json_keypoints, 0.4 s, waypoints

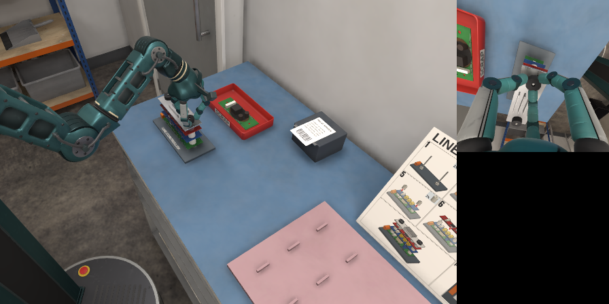R 431 332 129, 0 0 -100, -93 -38 0, 22, tips 0 -19 151, 17 10 152, -17 10 151. Base. Camera 544 -406 790, 0 67 -74, 100 -1 -1
{"arm": {"points": [430.6, 331.8, 249.5, 449.9, 339.4, 129.5, 411.4, 323.7, 129.5], "thumb": [0.0, -18.8, 151.2], "index": [16.7, 9.6, 151.8], "middle": [-16.6, 9.6, 151.3]}, "base": [0.0, 0.0, 0.000]}

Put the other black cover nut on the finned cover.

{"arm": {"points": [430.1, 332.0, 249.2, 452.2, 340.8, 129.3, 408.3, 322.9, 129.2], "thumb": [0.0, -21.5, 151.4], "index": [19.8, 11.3, 152.2], "middle": [-19.5, 11.1, 151.6]}, "base": [0.1, 0.0, -0.001]}
